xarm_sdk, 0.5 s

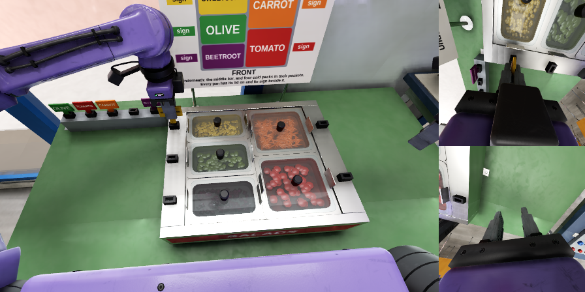R 338 -471 993, 0 0 -100, 50 -87 0, 40. L 485 96 953, 0 0 -100, -100 0 0, 8. Base. Head -4 58. Camera 119 -5 1359, 53 -4 -85, -7 -100 0
right.set_servo_cartesian([338.2, -471.1, 992.6, -180.0, -0.1, 30.0])
right.set_gripper_position(358)
left.set_servo_cartesian([485.2, 95.6, 953.0, 179.9, 0.1, -90.2])
left.set_gripper_position(77)
base.move(0.0, 0.0, 0.0)
head.move(-4.1, 58.0)

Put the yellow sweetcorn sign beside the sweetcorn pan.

right.set_servo_cartesian([338.2, -471.0, 992.7, -180.0, -0.1, 30.0])
left.set_servo_cartesian([485.6, 96.3, 941.5, 179.9, 0.0, -90.1])
left.set_gripper_position(1)
head.move(-4.1, 57.9)
